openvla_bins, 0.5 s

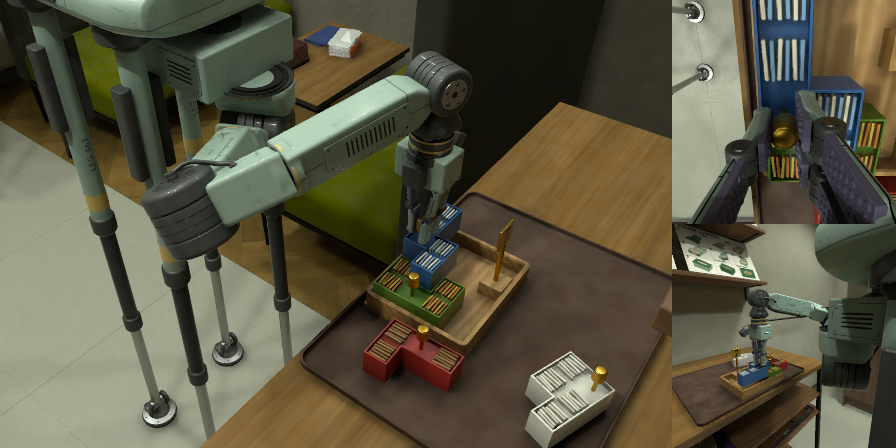R 134 1 1034, 0 76 65, 78 41 -48, 16. Base. Camera 1653, 0 -76 -65

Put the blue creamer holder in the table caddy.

128 136 134 128 128 128 0 128 128 128
